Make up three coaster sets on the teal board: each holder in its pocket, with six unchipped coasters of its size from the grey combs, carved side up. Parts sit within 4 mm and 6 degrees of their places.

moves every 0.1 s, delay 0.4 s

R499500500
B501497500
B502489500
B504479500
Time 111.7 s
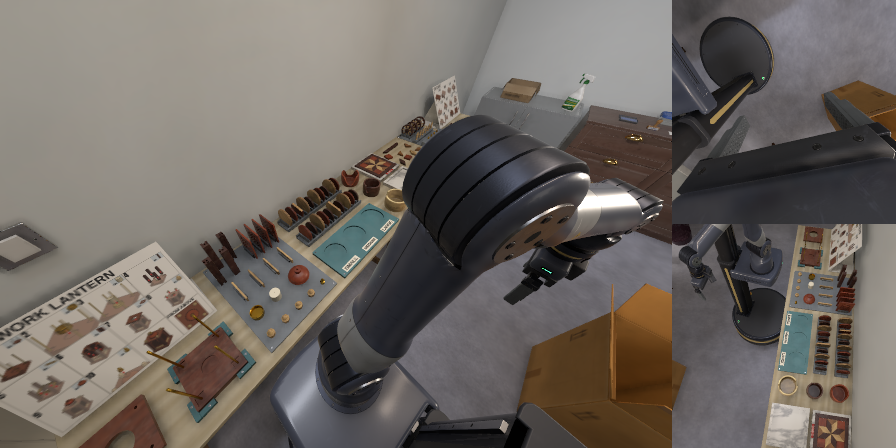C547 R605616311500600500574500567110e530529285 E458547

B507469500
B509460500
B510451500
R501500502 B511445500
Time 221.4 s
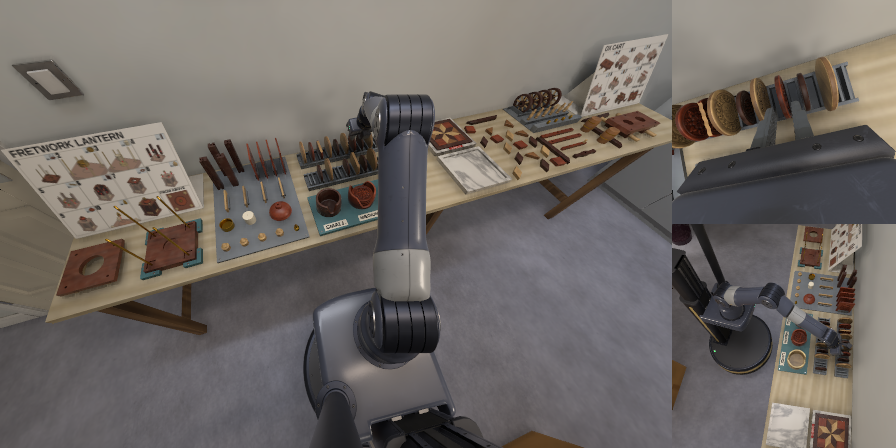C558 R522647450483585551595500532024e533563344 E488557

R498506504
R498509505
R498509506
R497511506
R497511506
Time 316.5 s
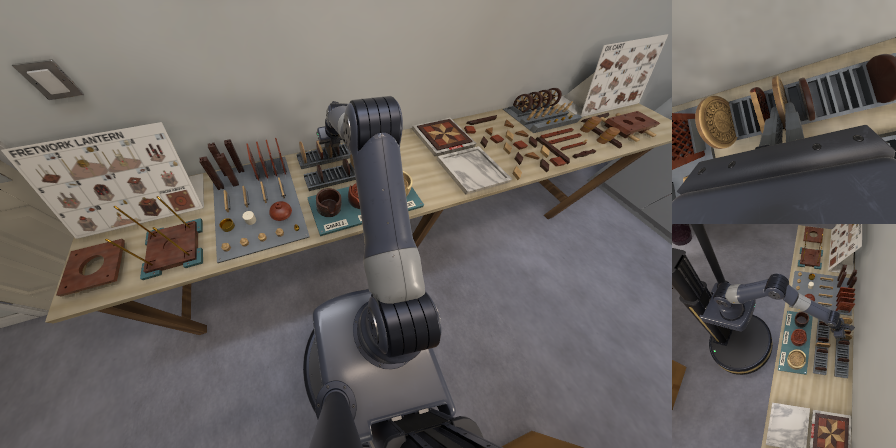C558 R494653446484585550595500532008e519563342 E488557

R506464490506495494500
R509475488508493491500
R512486486509491489500
R516493484509491488500
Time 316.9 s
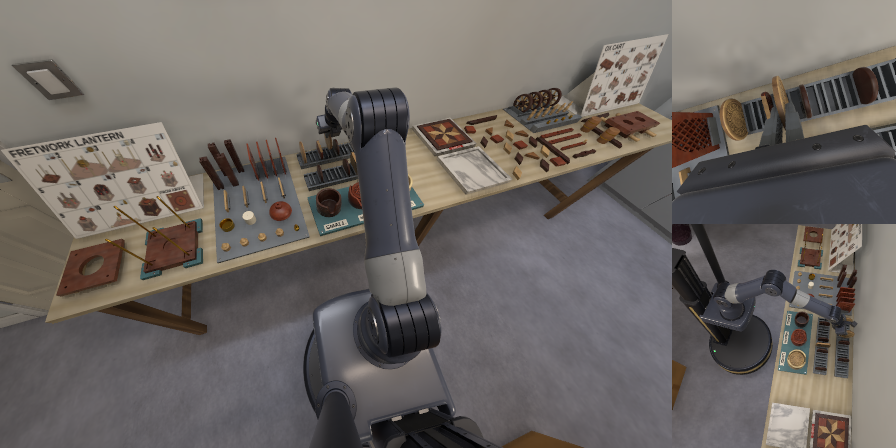C558 R495637444484584551595499532008e520554336 E488557

R518497483508491488500
R520498483508491488500
R521498483508491488500
R521499482507490488500
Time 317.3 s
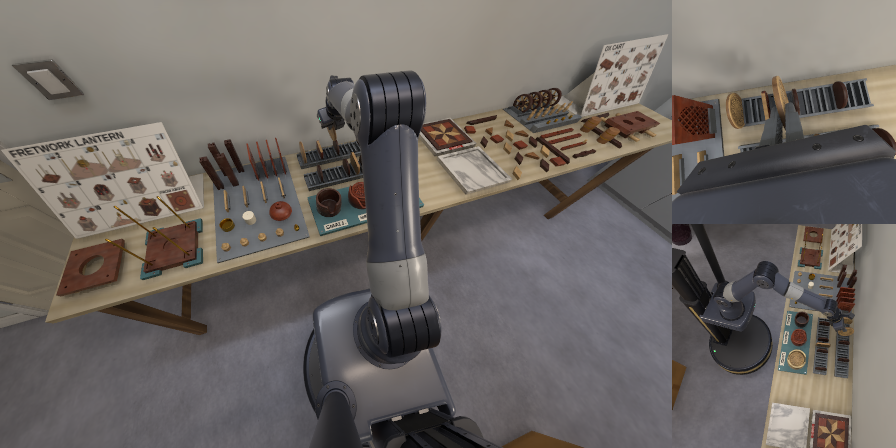C558 R499628439489579560589481542008e521545327 E488557

R521499482507490488500
R521499481508490488500
R522500481508490488500
R523500481507490488500
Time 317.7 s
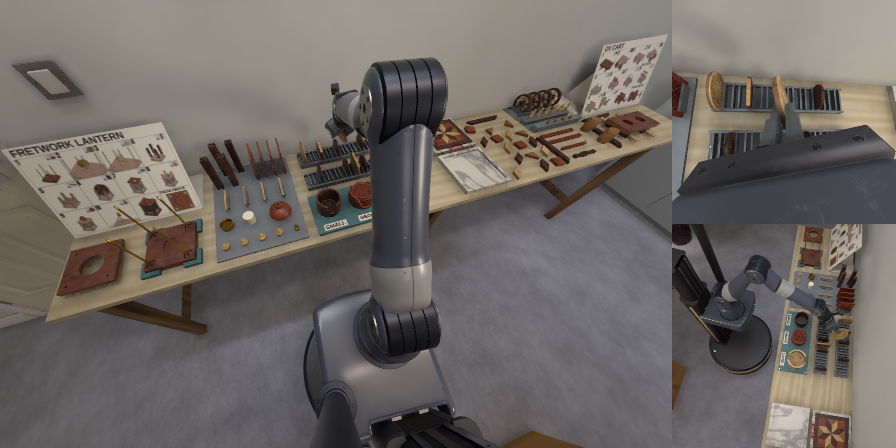C558 R506627433494574567579462549008e523541322 E488557

R523500481507490488500
R525501480507490489500
R526503480507490489500
R527504479507489488500
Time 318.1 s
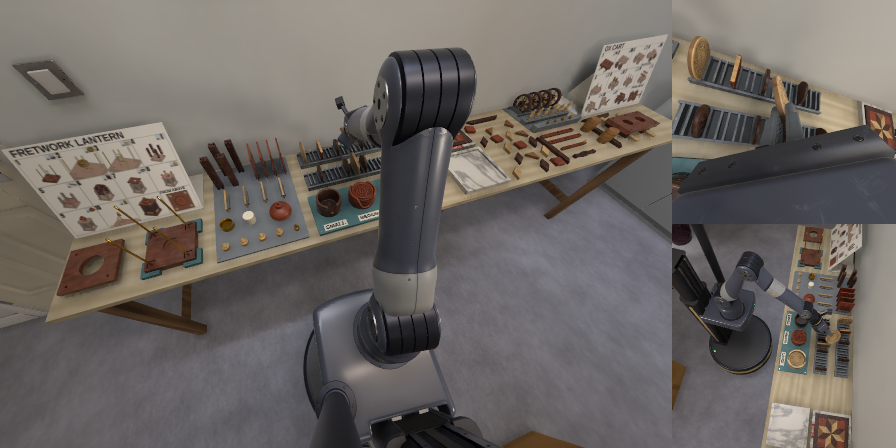C558 R517627424496566575559441555008e528535314 E488557

R528504478507489488500
R528505477507489489500
R529505476508489490500
R531505475508489490500
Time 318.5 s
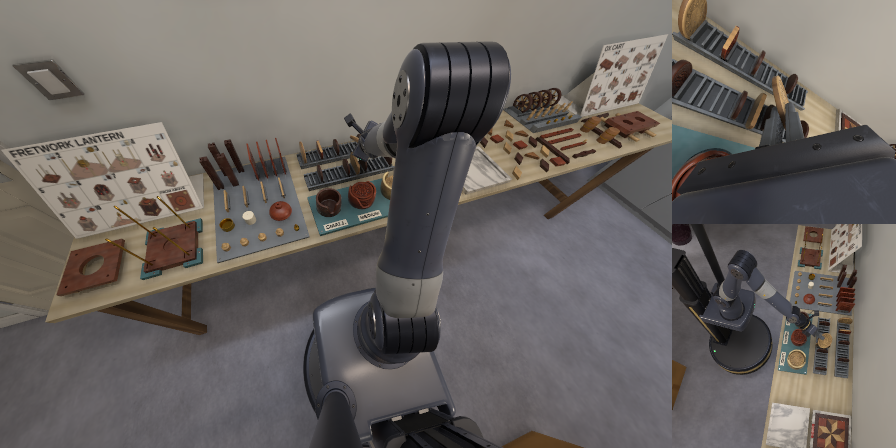C558 R527628416494559581539427556008e533532309 E488557

R533506474508489490500
R533508475509489491500
R532512477509489492500
R528519483509489494500
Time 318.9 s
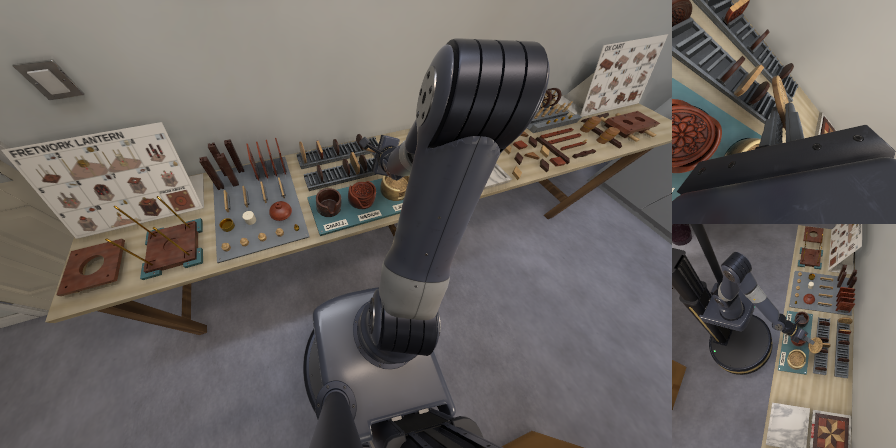C558 R540631405489550586516416552008e540532307 E488557

R524525488509488496500
R517524493506491498500
R511519495504495499500
R504509497
